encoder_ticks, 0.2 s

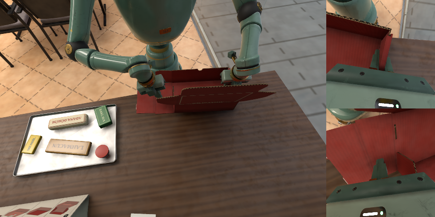R joints 37 34 -52 106 81 -96 97, 425 -124 831, 9 29 -95, 26 91 31, 0. L joints 52 22 -53 71 109 -142 76, 460 203 829, -34 10 -94, 28 96 0, 9. Torso joints 357. Base. Camera 859 -213 1482, -49 11 -86, 31 95 -5
2467,2439,1455,3250,2965,952,3150,0,2641,2293,1441,2857,3291,437,2912,9,357,0,0,2048

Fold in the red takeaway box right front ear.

2440,2473,1452,3312,2945,952,3184,0,2648,2280,1430,2818,3305,424,2909,2,356,0,0,2048
